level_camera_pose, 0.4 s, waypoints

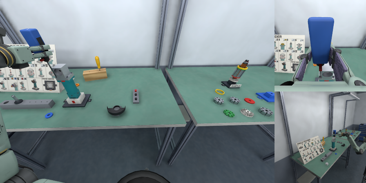R -437 139 471, -3 17 98, 100 1 3, 41. Base. Head 9 39. Camera 482, 0 63 78, 100 0 0
R391535368497517598600501503041 B500500500 E500500

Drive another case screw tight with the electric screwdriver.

R391538368497520598600500503032
